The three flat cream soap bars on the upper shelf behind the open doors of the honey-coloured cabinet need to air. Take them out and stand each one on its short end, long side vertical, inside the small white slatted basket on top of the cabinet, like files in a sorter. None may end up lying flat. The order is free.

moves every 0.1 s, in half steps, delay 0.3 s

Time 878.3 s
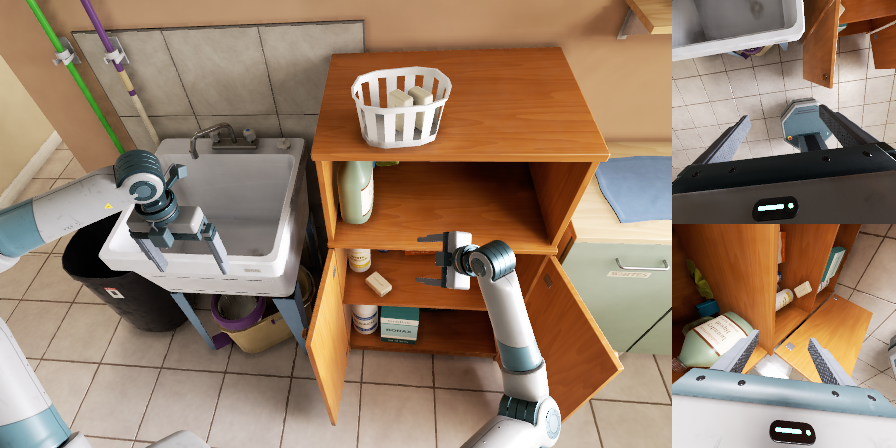C549 R536732413457573554490555417092e582741316 L410681377498600501600502491128e338627334

R498534499e497536503 L498534499e502538504
R498548499e499548502 L498548499e502550504
R498560499e498558499 L498560499e501558506
R498560499e498560499 L498562499e501560506
R500558497e497558500 L498560499e501560506
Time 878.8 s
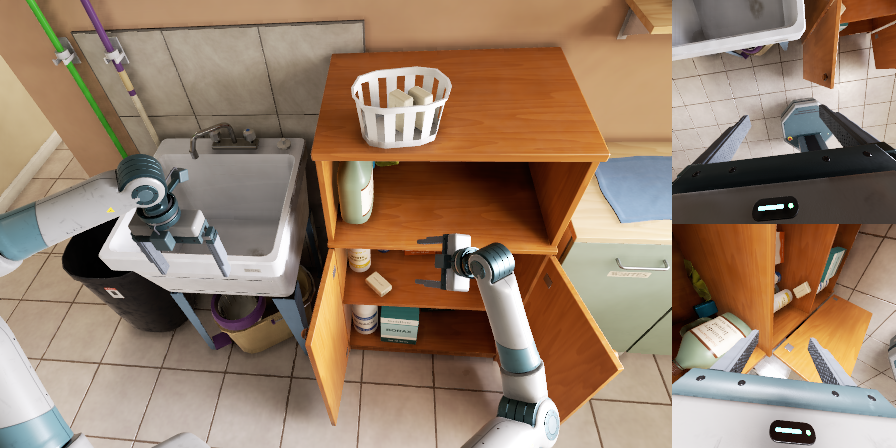C549 R536736413457573554490555417092e582744316 L410684377498600501600502491128e337630334

R500552497e497556503 L500554497e502556504
R498550499e497554503 L498552496e502556504
R498552499e497552503 L498552496e502554504
R498550499e497550503 L498550499e502554504
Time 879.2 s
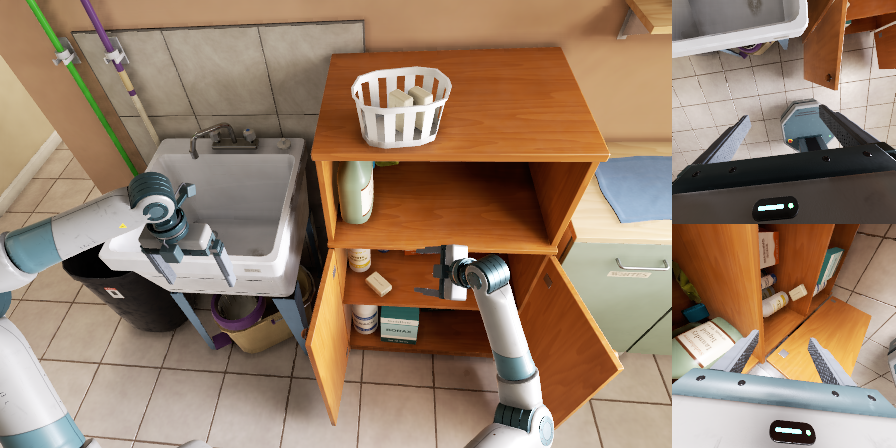C549 R536746413457573554490555417092e582754315 L410695377498600501600502491128e337639334

R498548499e497550503 L498550499e502552504
R498546499e497550503 L498548499e503552503
R498548499e497550503 L498550499e503552503
R500546497e499550504 L498546499e503552503
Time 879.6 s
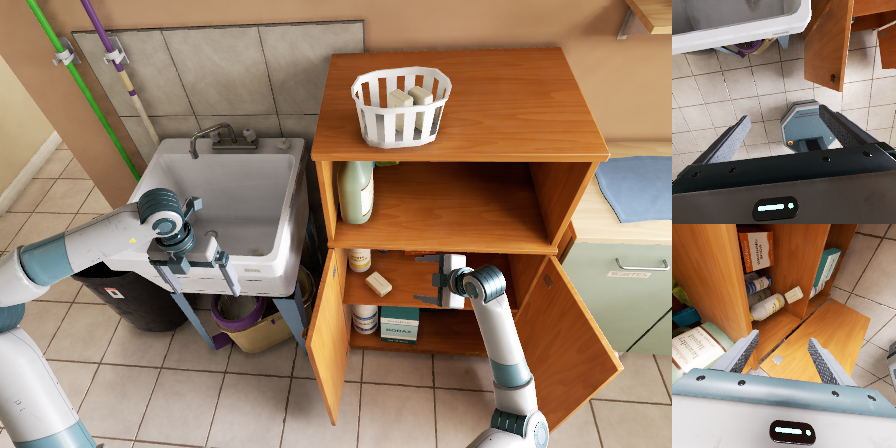C549 R536756413457573554490555417092e582763315 L410704377498600501600502491128e337649334

R500536497e499544507 L500536497e506548499
R500520497 L500520497e504532501
hold
hold
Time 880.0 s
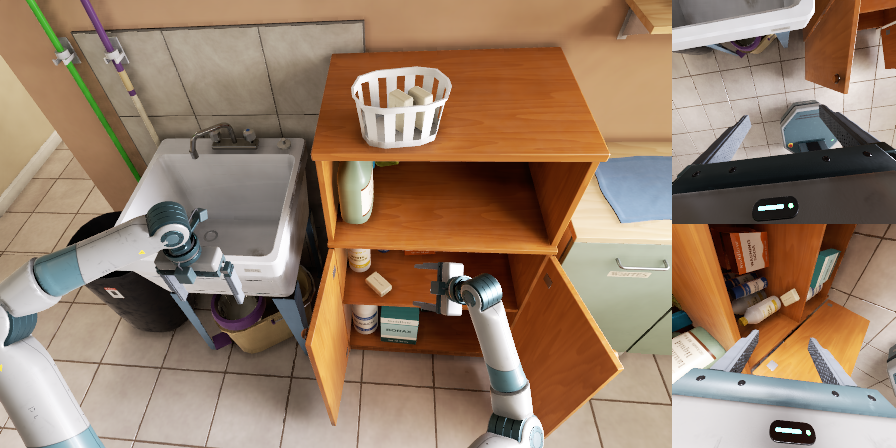C549 R536765413457573554490555417092e582772315 L410713377498600501600502491128e337658334

hold
R498500499
hold
hold
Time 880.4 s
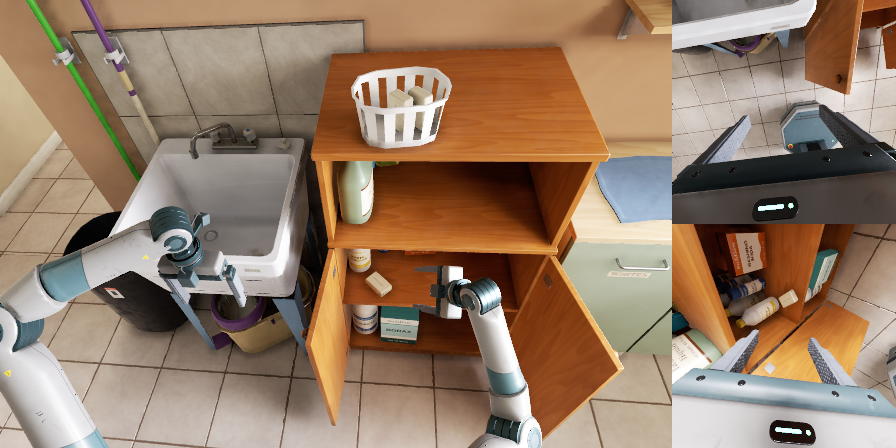C549 R536767413457573554489555417092e582775316 L410716377498600501600502491128e338661334

R500516503498504506500
R501540511496508512500
R500570523494512523500
R496590537493516531500 L498500499
R486602550491518537500
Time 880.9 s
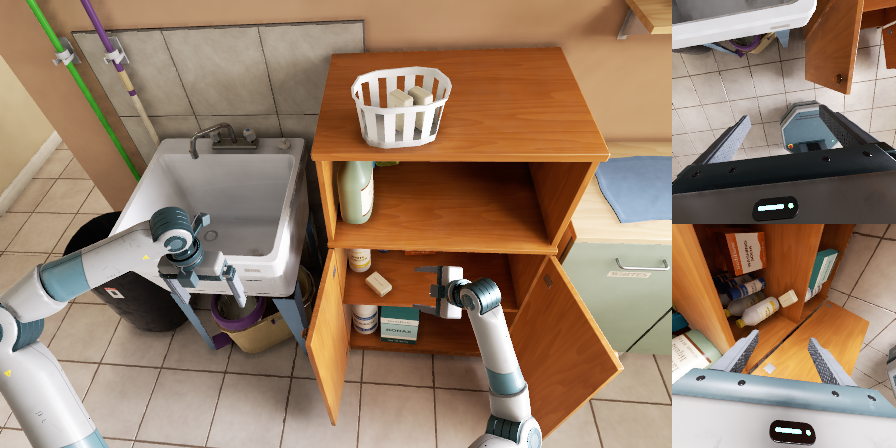C549 R536768413457572554489555417092e582776316 L410716377498600501600502491128e338661334

R474604561493518538500
R465600566494520539500
R462596570494522539500
R461592568494522539500
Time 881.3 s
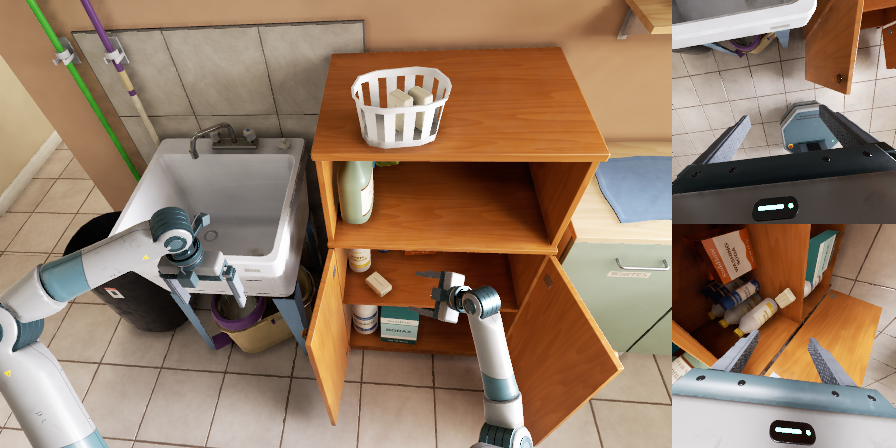C549 R535782419449567554473547416092e577786313 L410716377498600501600502491128e337661334

R463592565494522539500
R468590559496524537500
R476590550496524537500
R483590543496524537500
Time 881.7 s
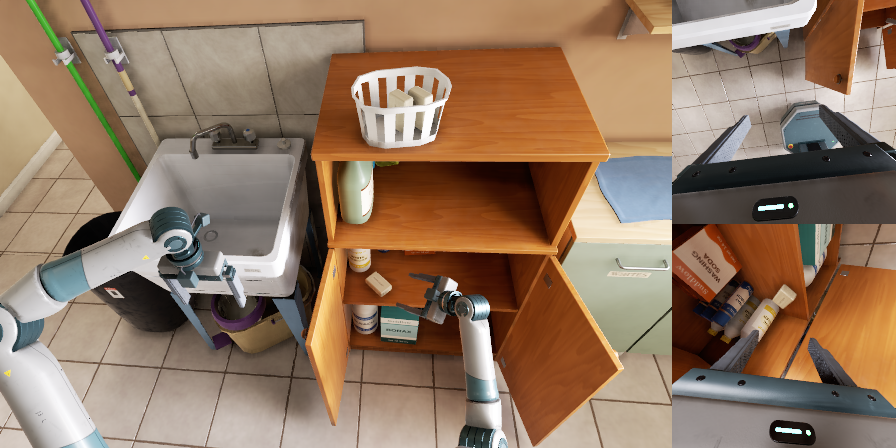C549 R529800431441556558453535419092e566797314 L410716377498600501600502491128e337661334

R487594536493524538500
R487592536492522535500
R483590540493520531500
R477572545497514523500
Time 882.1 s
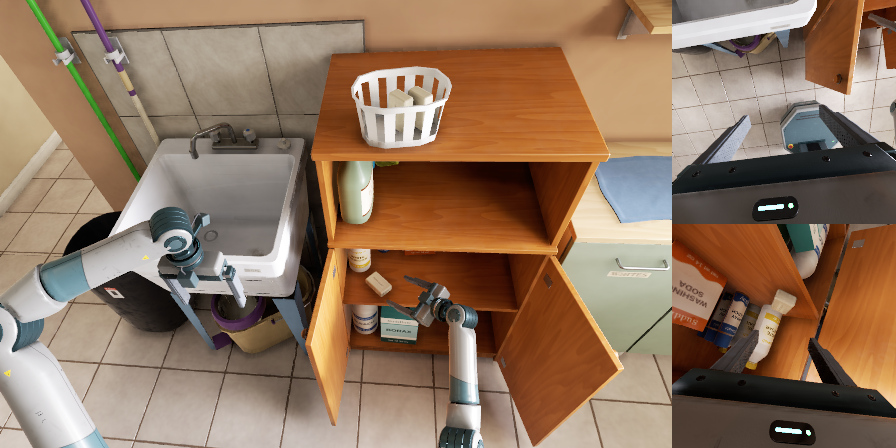C549 R524816440437544564437519425092e554806315 L410716377498600501600502491128e337661334

R471548546497510513500
R475524534498506506500
hold
hold
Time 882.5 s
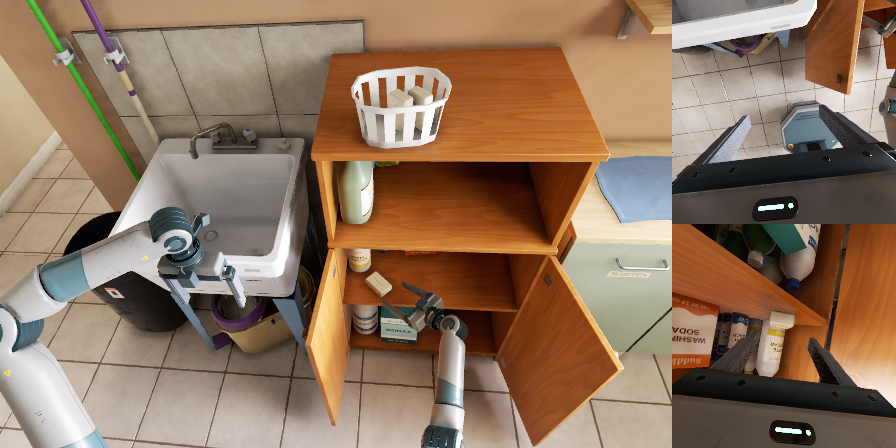C549 R522832448437534570426502432092e544810318 L410716377498600501600502491128e337661334

R500498500
hold
hold
R494504508
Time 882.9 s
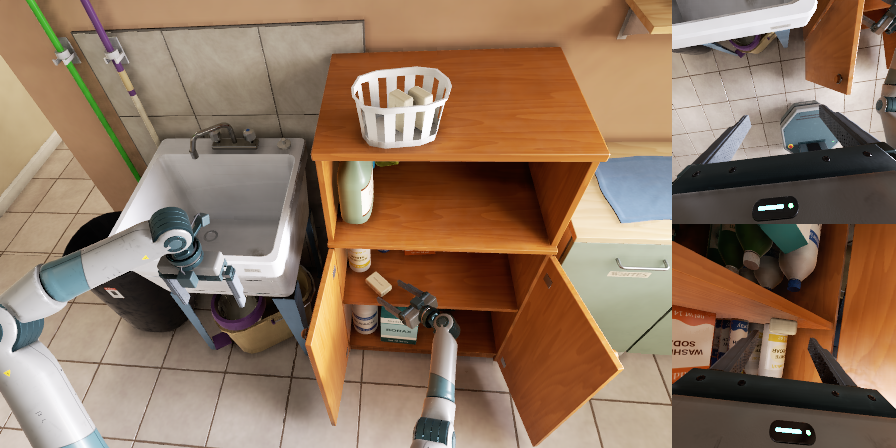C549 R519835452438533571425499434092e540809321 L410716377498600501600502491128e337661334

R485512522502502501500
R477518532503504500500
R470520537
R472520534501504498500
R475516531
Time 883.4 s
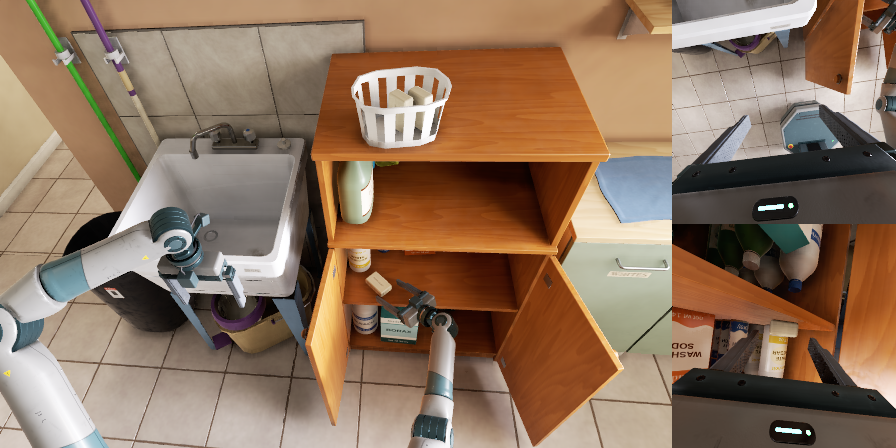C549 R517837454438532571424499434092e539808323 L410716377498600501600502491128e337661334

R485510522
hold
R499500502
hold
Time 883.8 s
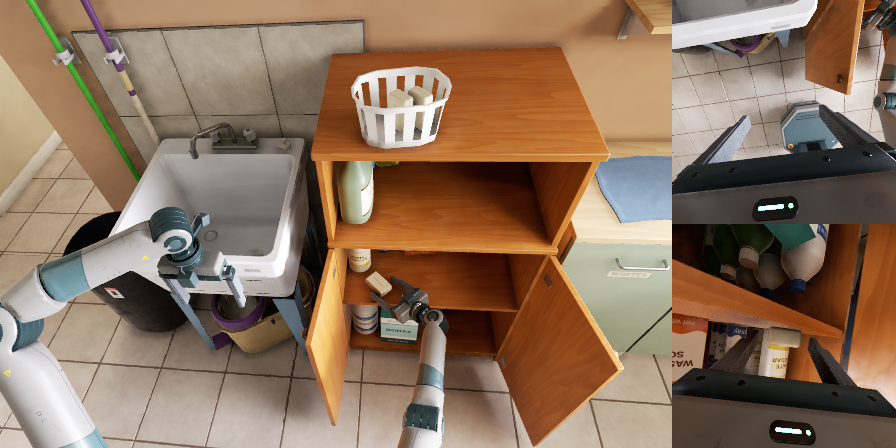C549 R513841461439532573423500436092e534804329 L410716377498600501600502491128e337661334

hold
hold
hold
R500496500
R502496501
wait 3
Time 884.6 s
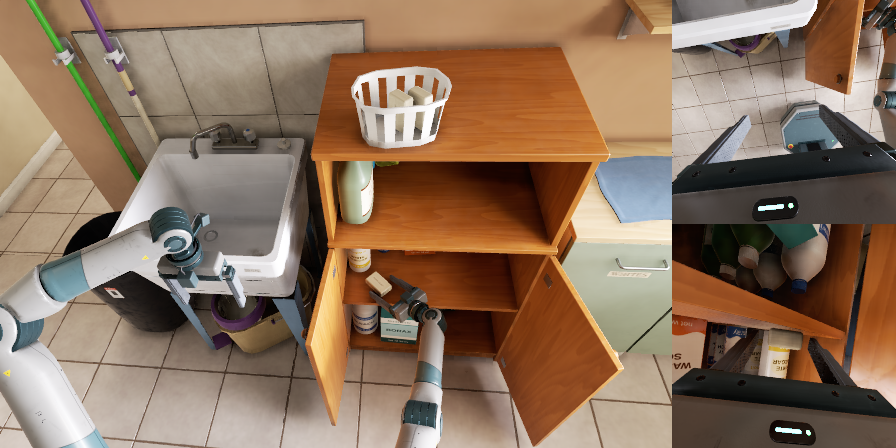C549 R512841462439532573423500436092e533803331 L410716377498600501600502491128e337661334

R500498497500500500460
R500498497500500500460
R500498497500500500460
R501498498500500500490
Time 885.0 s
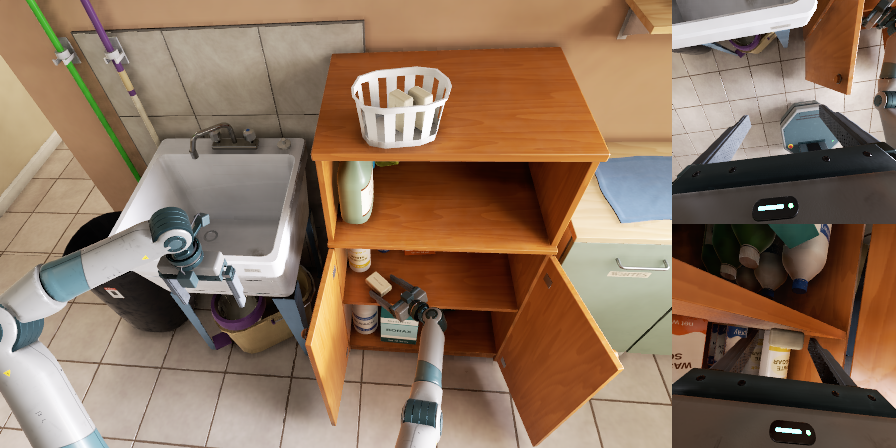C549 R512841462439532573423500436092e533802332 L410716377498600501600502491128e337661334

R501498498500500500490
R500498497500500500490
R502492494
R510476485
R520452472
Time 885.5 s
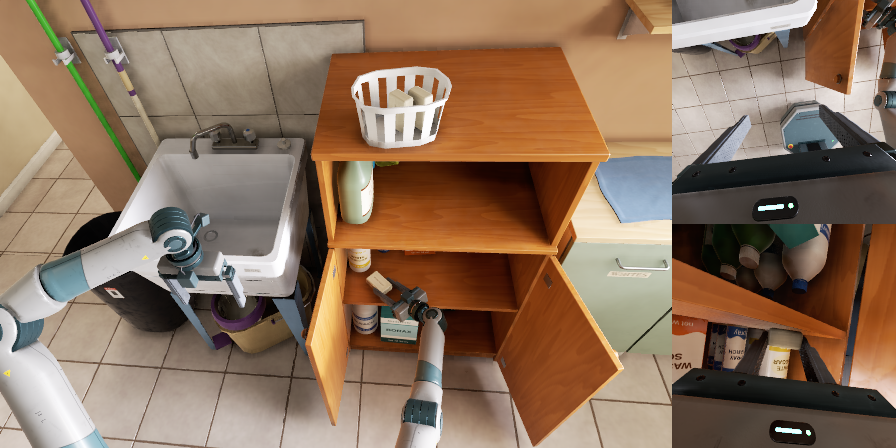C549 R512841462439532573423500436055e533802332 L410716377498600501600502491128e337661334

R533430452500498497500
R541416436501494493500
R540408422501488486500
R530402414502482476500
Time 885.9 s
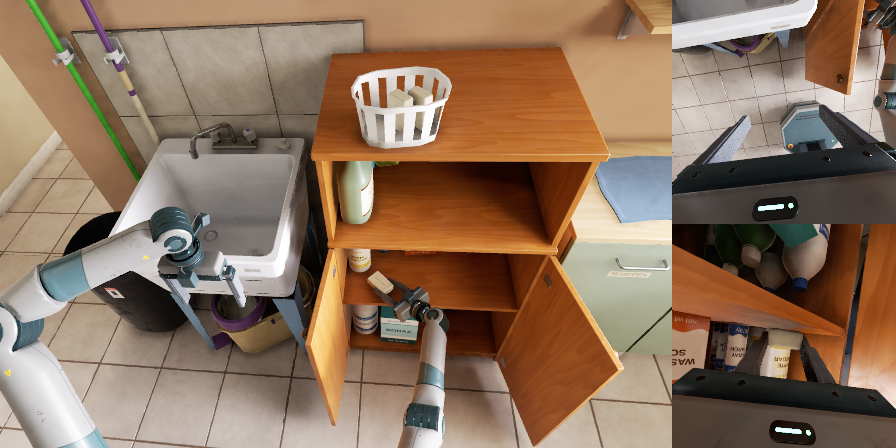C549 R514838460440533573423500436055e535805328 L410716377498600500600502491128e337661334

R518398414501476470500
R508396419502472466500
R505402430502470463500
R504408437502470463500
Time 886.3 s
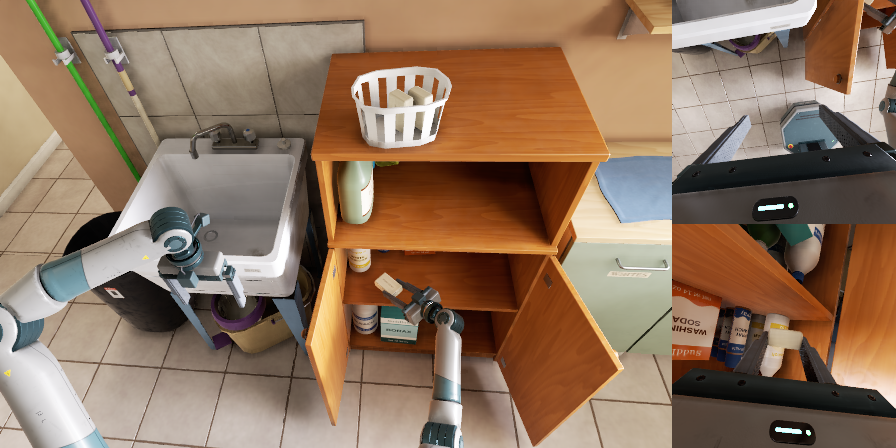C549 R521823448439538570427506432055e546809317 L410716377498600500600502491128e337661334

R505410443502470463500
R502412443504470463500
R501410444506470464500
R503410446506470464500
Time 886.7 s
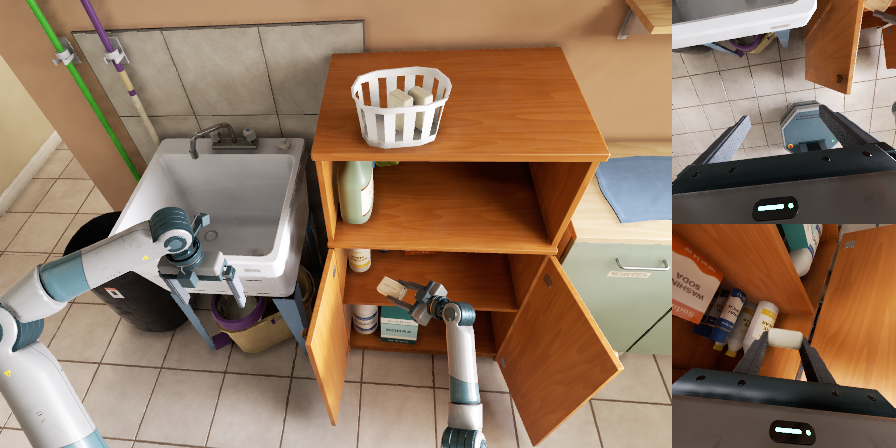C549 R522807435439551560442522422055e559803315 L410716377498600501600502491128e337661334

R506408451506470464500
R509404456506470464500
R510400462506472464500
R513394462507472462500
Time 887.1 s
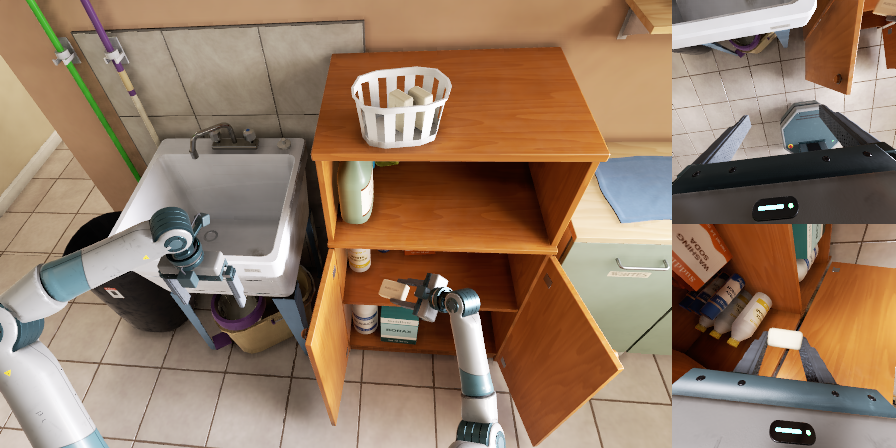C549 R523792425442564551462535414055e568793318 L410716377498600501600502491128e337661334

R514388463507474462500
R516388464508476465500e534396528
R518400474507482472500e536396519
R519420482506488479500
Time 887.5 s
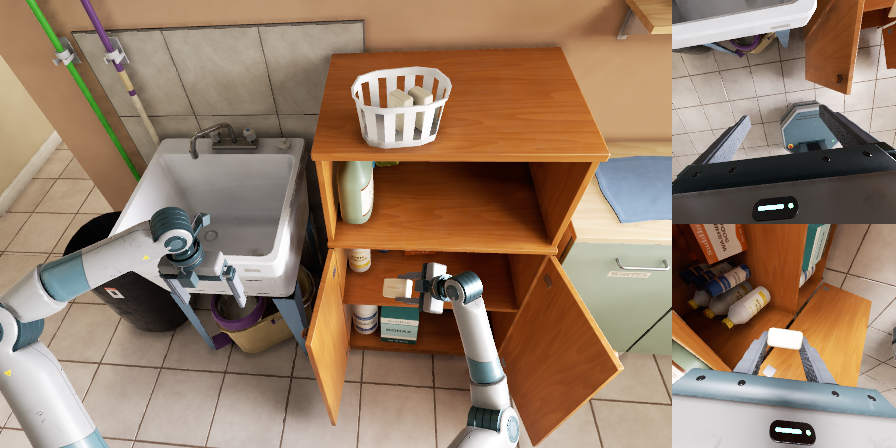C549 R525775418450574545486544411055e573779324 L410716377498600501600502491128e337661334

R513452490504494488500
hold
hold
R498496499
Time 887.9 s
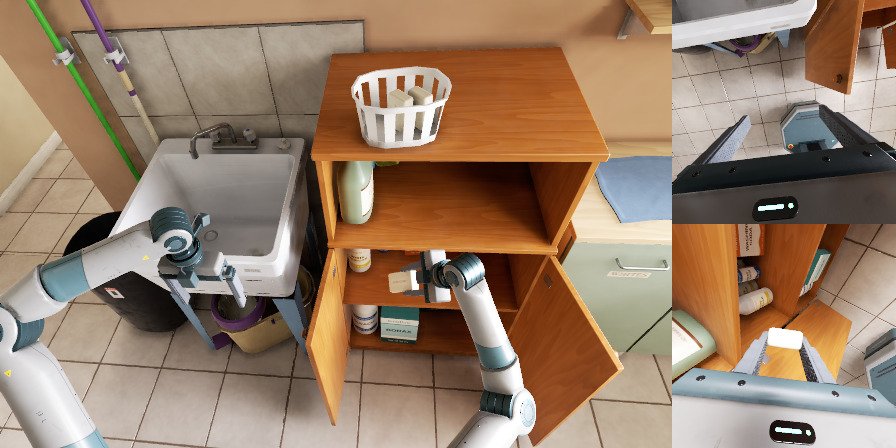C549 R528758413459581542505549413055e579762327 L410716377498600501600502491128e337661334

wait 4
R496498499
hold
hold
hold
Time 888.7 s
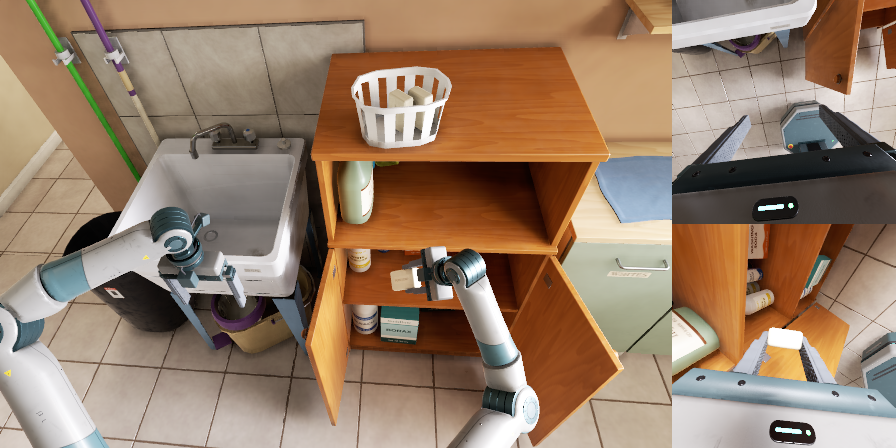C549 R529756413461581543507549413055e579760328 L410716377498600501600502491128e337662334

R500496497
R500494497 L498496499
R500488497e499492502 L498490499e503494503
R498482499e499484502 L500484497e503486503
R498474499e499476502 L498476496e502478504
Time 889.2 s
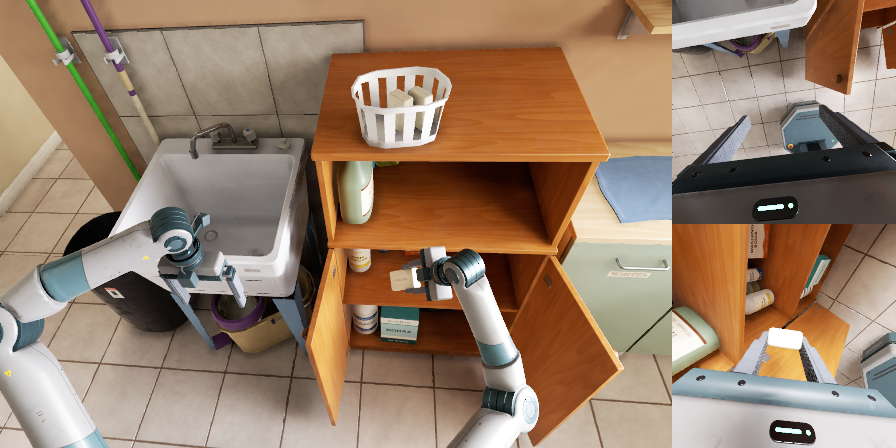C549 R528756413461581543507549413055e579760328 L410716377498600501600502491128e337662334

R500466497e499470502 L498468496e502470504
R500458497e499462502 L498460499e502464504
R500452497e499456502 L498452499e502458504
R498444499e497450503 L498446499e505452504
